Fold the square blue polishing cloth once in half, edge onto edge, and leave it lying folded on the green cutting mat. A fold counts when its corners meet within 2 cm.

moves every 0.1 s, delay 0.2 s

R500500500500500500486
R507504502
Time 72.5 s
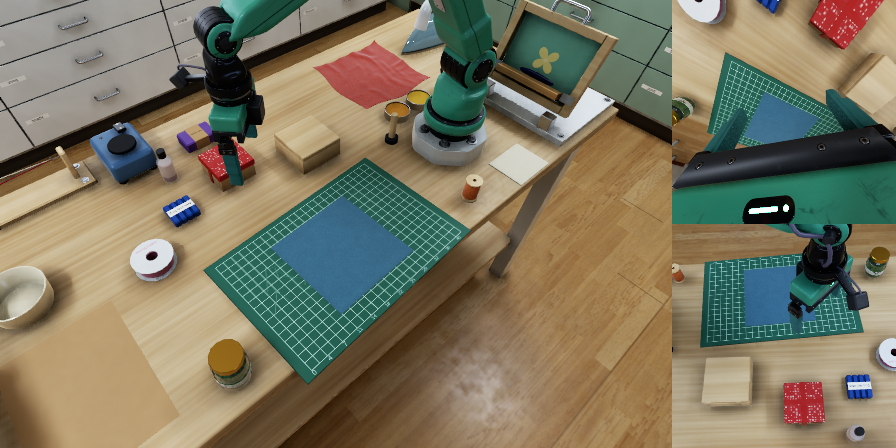C551 R462632395500600500508500600110

R517510506500499500472
R529517510
R537522513500498500486
R542527515
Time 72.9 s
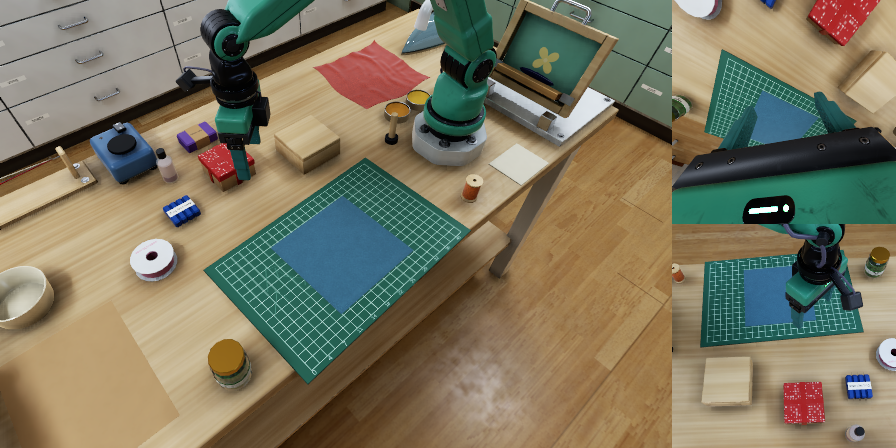C551 R465634396500600500507500600081

R546530516500498500486
R547534517
R548536517500499500486
R546539517500499500500
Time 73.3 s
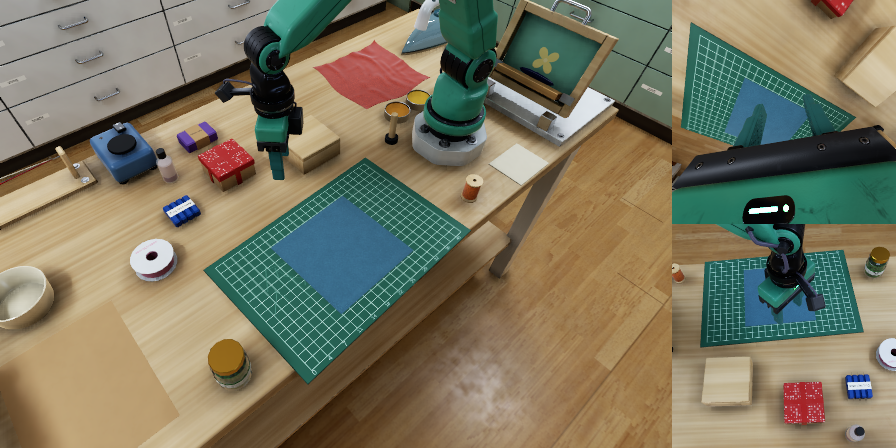C551 R478642401500600500505500600053

R545541516500498500492
R541542515
R537542514
R532540512500499499500
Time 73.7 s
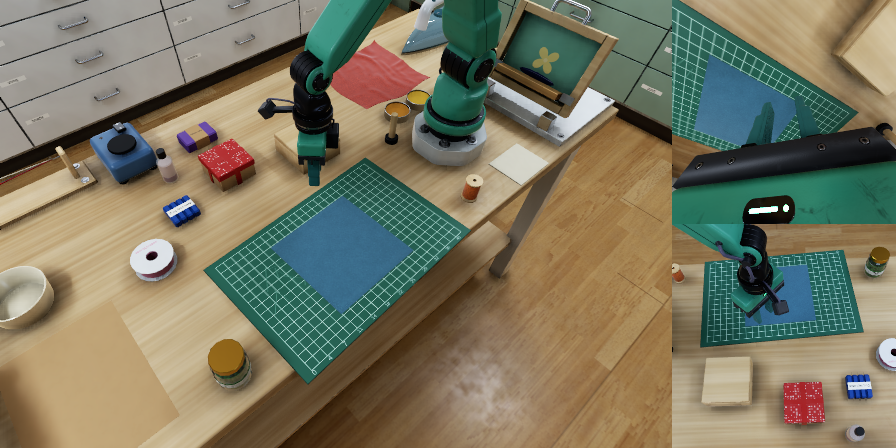C551 R493656406500600500504500600030

R528537510500498499500
R521528507
R512517504500499500500
hold
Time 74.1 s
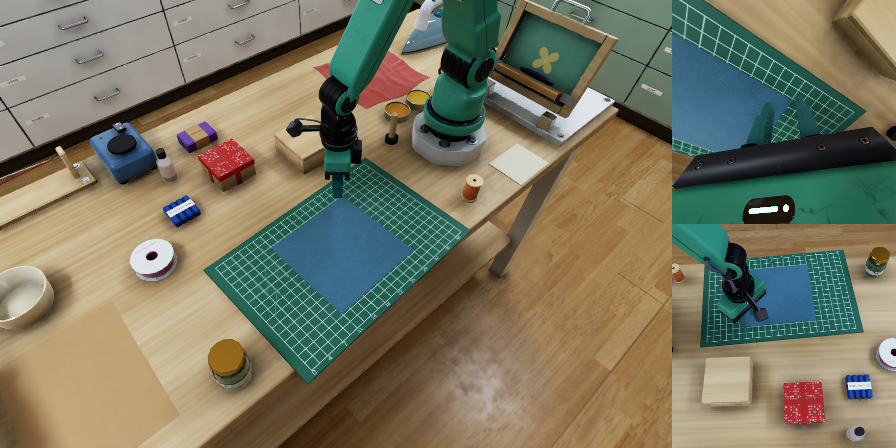C551 R503667410500600500502500600030

hold
hold
R500501500
R500507501
R499512501
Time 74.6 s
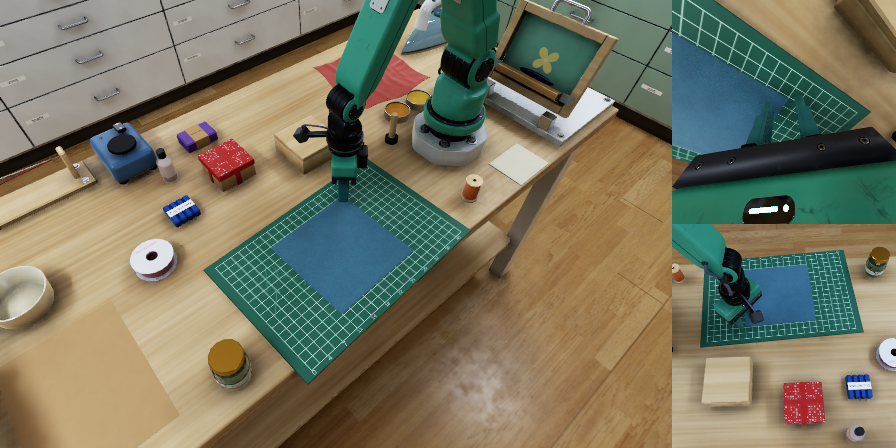C551 R506671411500600500501500600030

R499514501
R499511501
R500507501
hold
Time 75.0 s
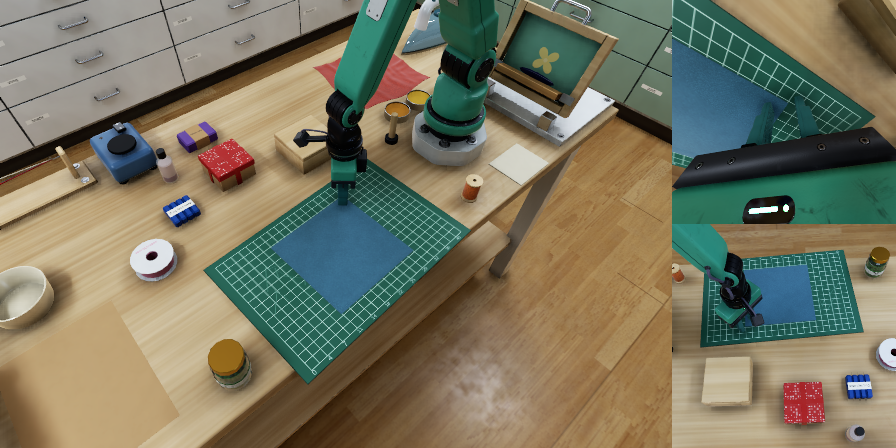C551 R506675411500600500501500600030

hold
hold
R500503499500500500492
R500502497500500500485
R500502495
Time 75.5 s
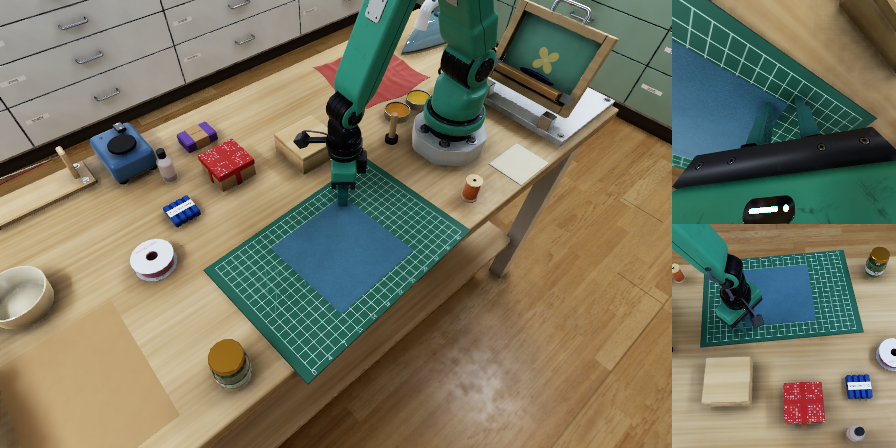C551 R505675411500600500501500600030

R501502495501500499494
R501502495
R501502495500500500495
R500502495500500500500
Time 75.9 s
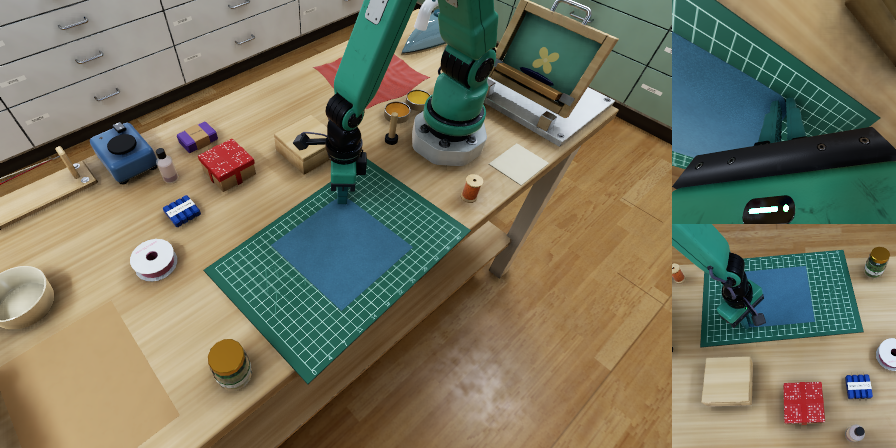C551 R505675410500600500501500600009

R500502496
hold
hold
hold
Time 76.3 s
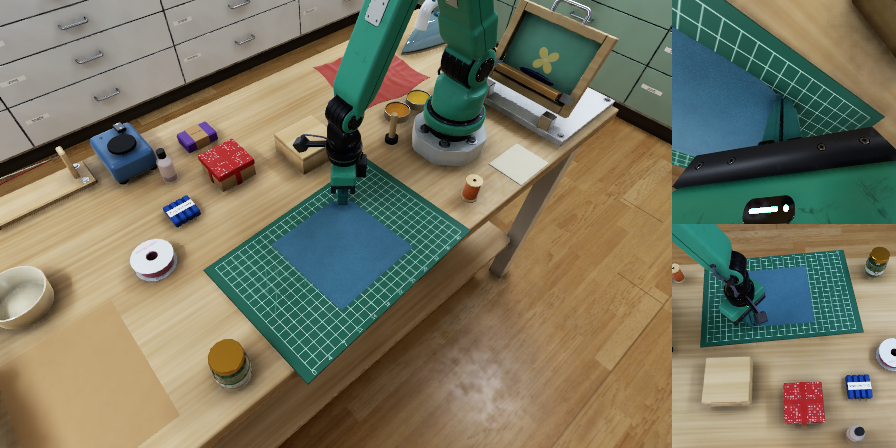C551 R505675408500600500501500600002

R500497495501504498500
R500492491503509497500
R500487486504515496500
R500484482505520496500
R500484479505523497500
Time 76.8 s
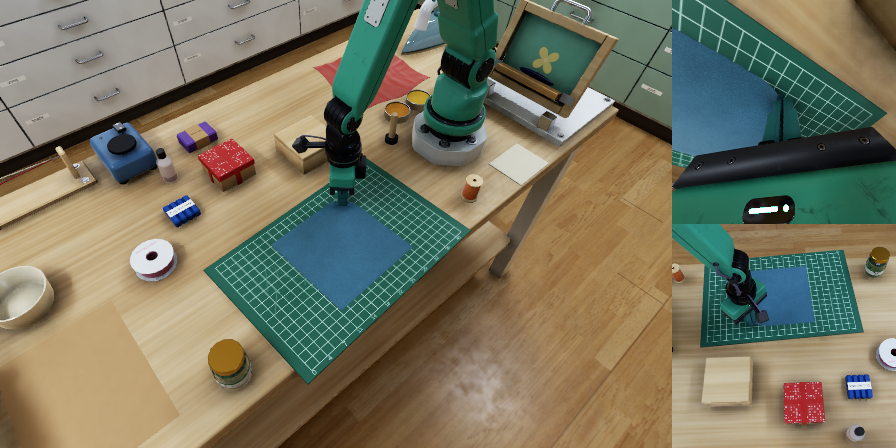C551 R505675407501600501504499600002

R500484476506524497500
R500486473507525497500
R499487470507525498500
R497489468507525499500
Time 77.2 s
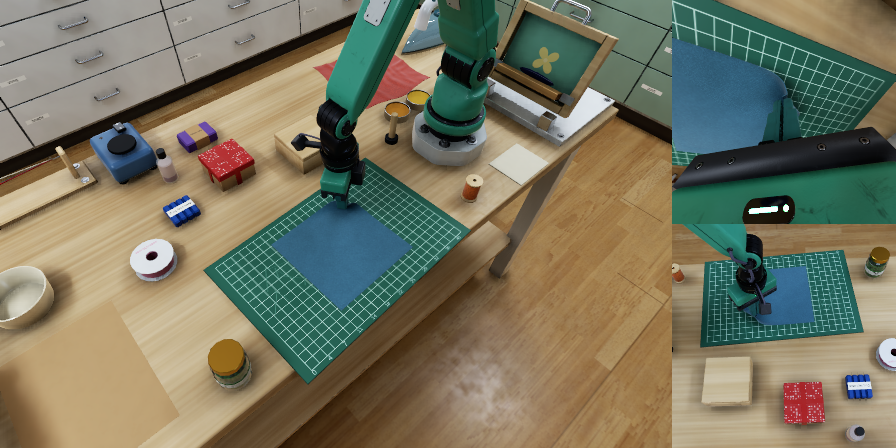C551 R505669400506600506528493596002

R494491467508525499500
R490492467508525499500
R486494468508524500500
R481495471508524500500
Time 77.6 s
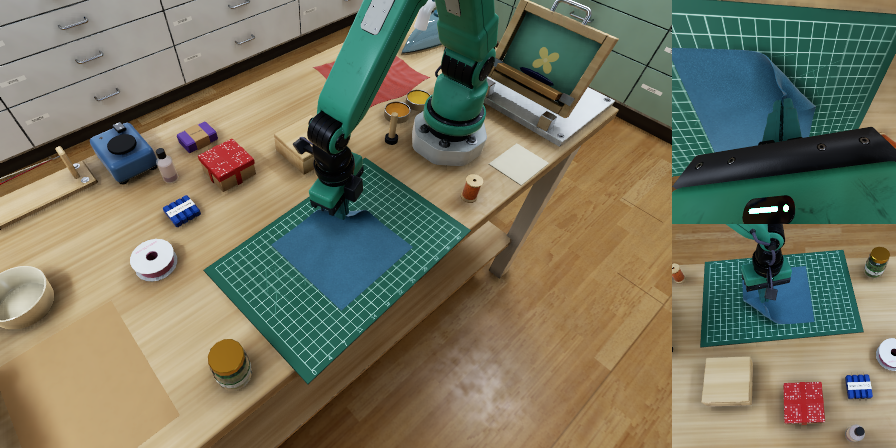C551 R505665390511599512554484583002

R476497475508524500500
R472500480508525500500
R470502485508525500500
R469505490509524500500
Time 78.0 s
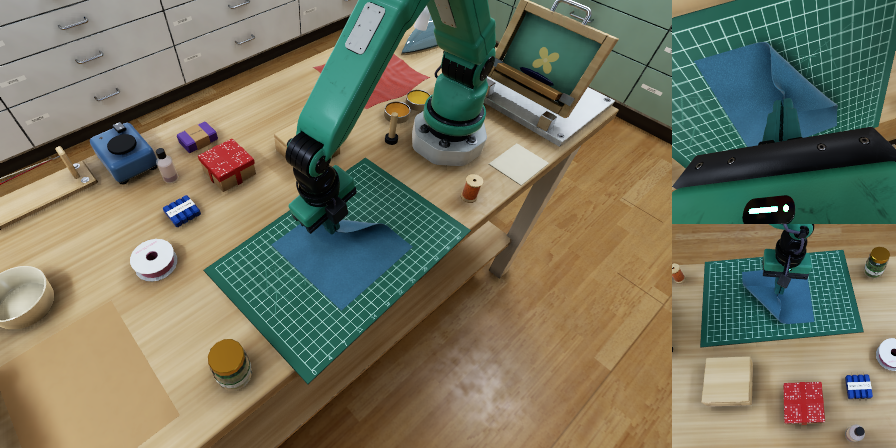C551 R499663380516597517574477563002

R469506493509524500500
R470507497509524500500
R472507499509524501500
R474507501509524501500
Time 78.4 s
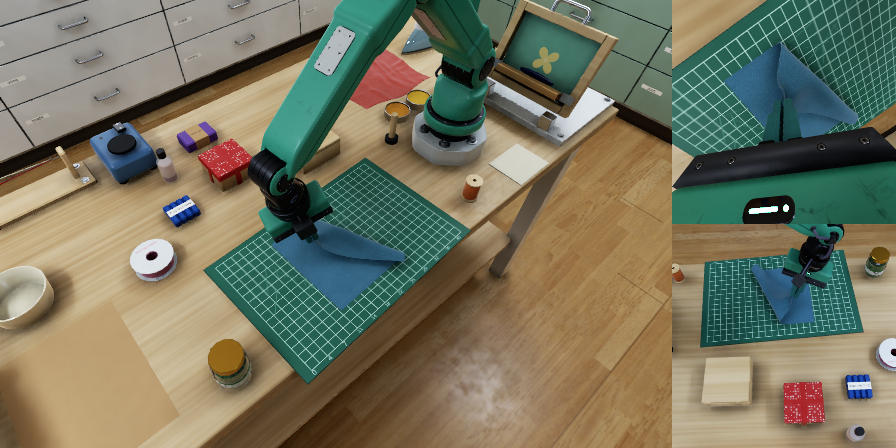C551 R489665376521595522588472538002

R475507503509524501500
R477508504510523501500
R480508505510523501500
R483509504510520500500
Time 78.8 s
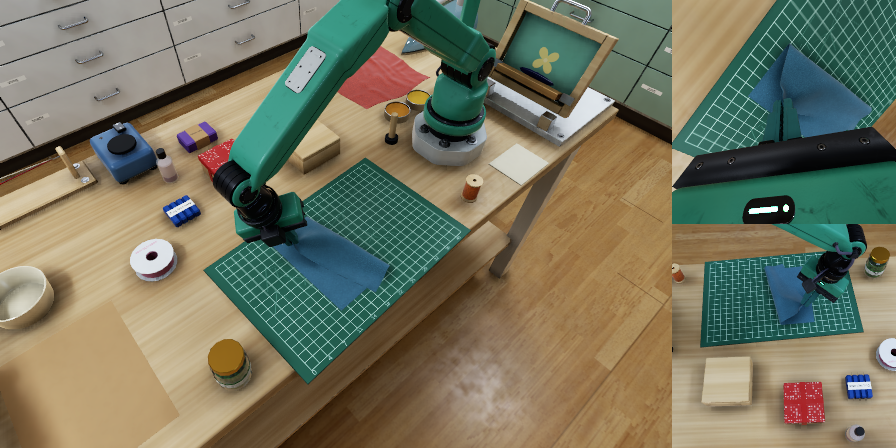C551 R480667376527593525595470509002

R486510503509517500500
R489511502507511499500
R492510501504506499500
R495507500502502499500
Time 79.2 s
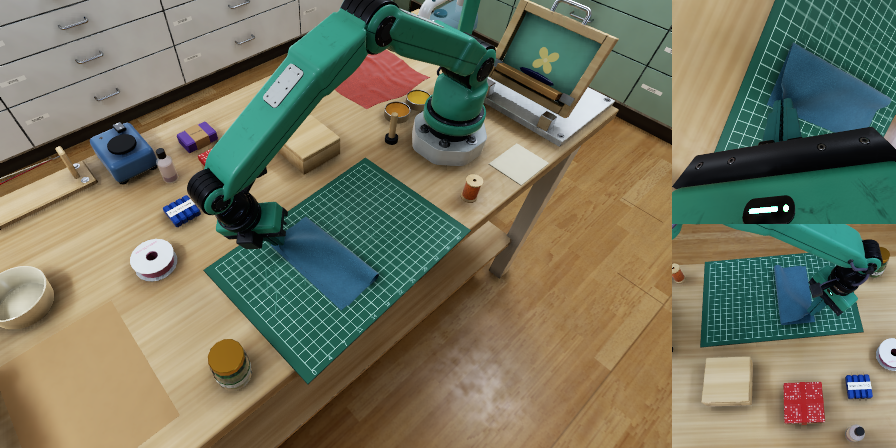C551 R474670378533590528594470483002

hold
hold
hold
hold
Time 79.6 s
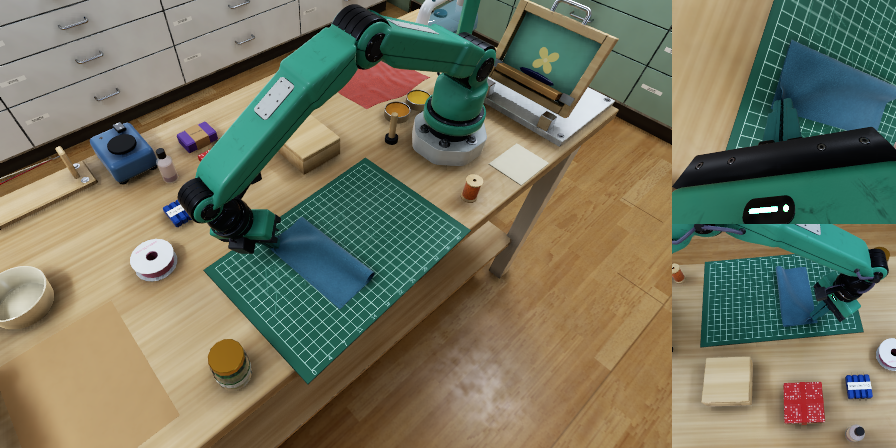C551 R472672378536589530593470477002

R499499500500500500512
R498498500500500500522
R497496499
R495493498500500500525
R493486497
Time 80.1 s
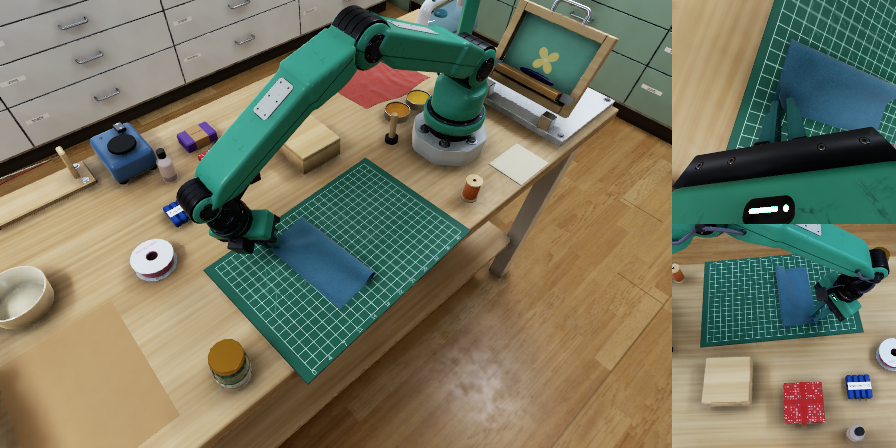C551 R472672378536588530593470477020

R491477496500500499516
R489465495
R488457495500500500509
R489454495
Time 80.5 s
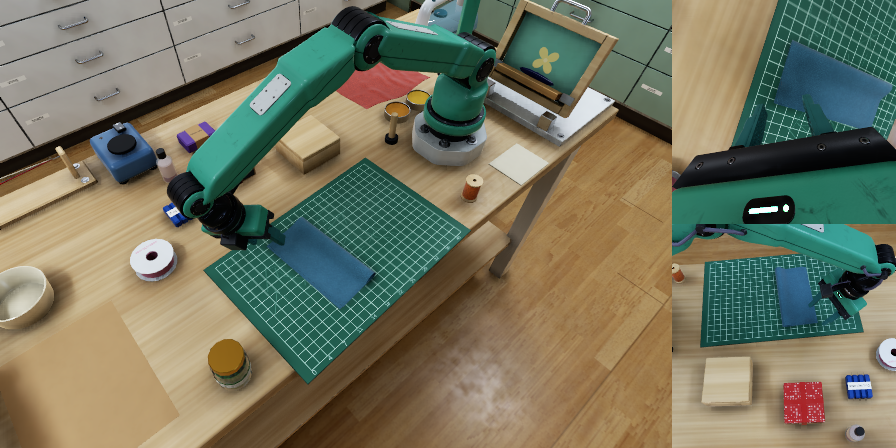C551 R469667377536588530592470477050

R490458496500500500500
R494471498
hold
hold
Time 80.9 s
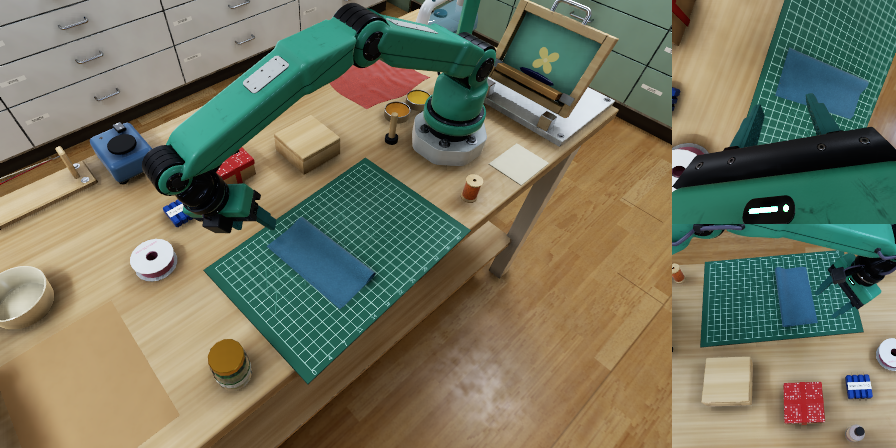C551 R466652375536588529592470477060

hold
hold
hold
hold
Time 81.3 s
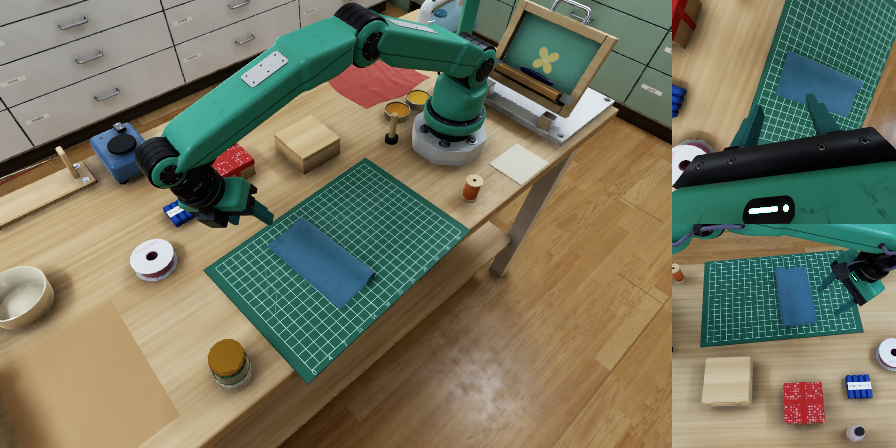C551 R465650375537588529592469477060

hold
hold
hold
hold
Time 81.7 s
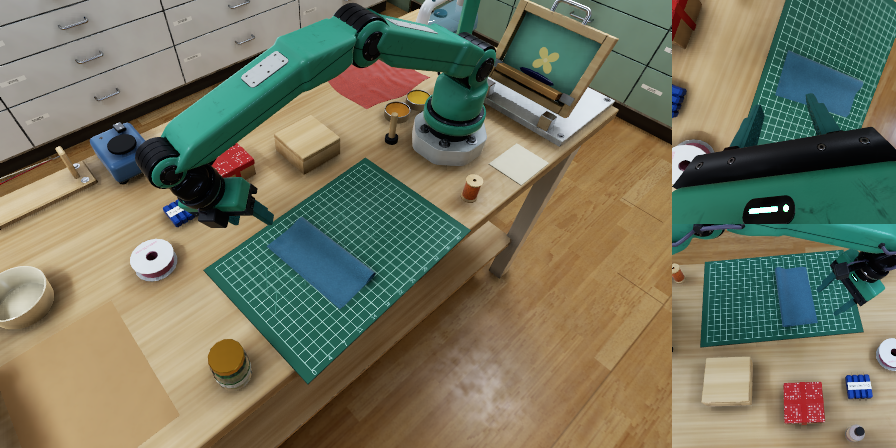C551 R465650375537588529592469477060

hold
hold
hold
hold
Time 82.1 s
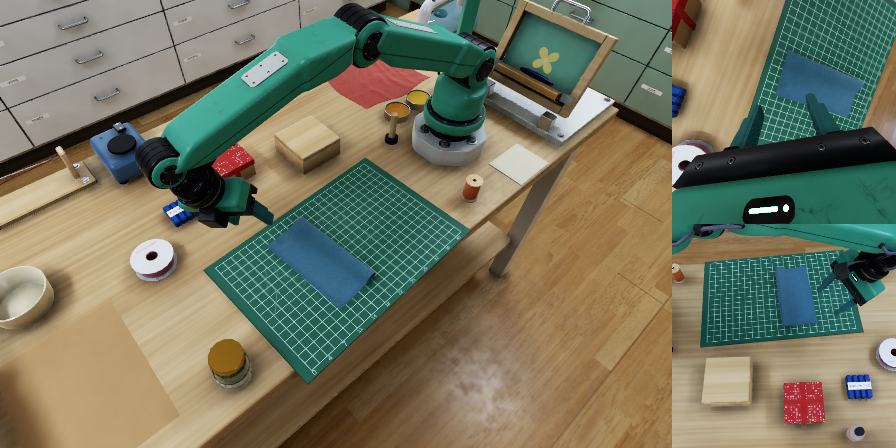C551 R465650375537588529592469477060

done
